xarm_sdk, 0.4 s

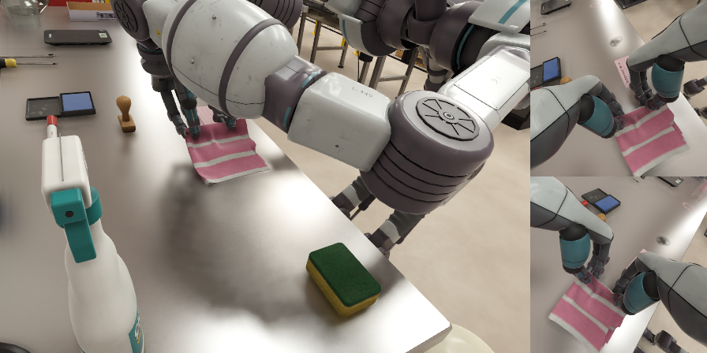R 605 -37 59, 10 41 -91, 30 -88 -37, 0, tips 23 51 151, 30 70 154, 6 69 153. L 690 -26 59, -25 36 -90, -1 93 38, 0, tips 23 -51 151, 30 -70 154, 6 -69 152. Camera 880 581 404, -43 -69 -58, -88 46 11
right.set_servo_cartesian([604.6, -36.8, 59.2, -157.9, -12.1, 13.8])
right.set_gripper_position(0)
right.move_thumb(22.9, 50.9, 151.2)
right.move_index(30.2, 70.1, 154.1)
right.move_middle(6.1, 68.6, 153.1)
left.set_servo_cartesian([690.3, -25.7, 59.2, 157.2, -13.3, -173.7])
left.set_gripper_position(0)
left.move_thumb(22.9, -51.2, 151.3)
left.move_index(29.9, -70.5, 154.5)
left.move_middle(6.4, -68.6, 152.4)

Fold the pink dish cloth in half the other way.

right.set_servo_cartesian([607.5, -64.0, 35.6, -155.4, -12.4, 12.9])
right.move_thumb(23.1, 61.4, 147.2)
right.move_index(29.8, 60.5, 150.8)
right.move_middle(6.4, 65.5, 151.6)
left.set_servo_cartesian([694.7, -52.8, 36.4, 154.8, -12.9, -173.4])
left.set_gripper_position(1)
left.move_thumb(22.9, -61.7, 147.8)
left.move_index(29.5, -60.6, 151.0)
left.move_middle(6.5, -67.9, 151.9)
